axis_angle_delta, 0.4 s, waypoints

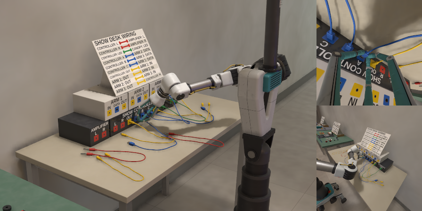R 715 -121 38, 58 12 -81, -19 98 1, 9, tips 0 -22 198, -2 1 198, -8 0 202. Base. Camera -625 1613 940, 54 -76 -35, -81 -58 1

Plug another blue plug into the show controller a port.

position: 1.0 0.1 0.0; gripper: 3.1; thumb: 0.0 1.9 -0.5; index: -2.4 -1.7 -1.4; middle: 3.6 -1.6 -1.9
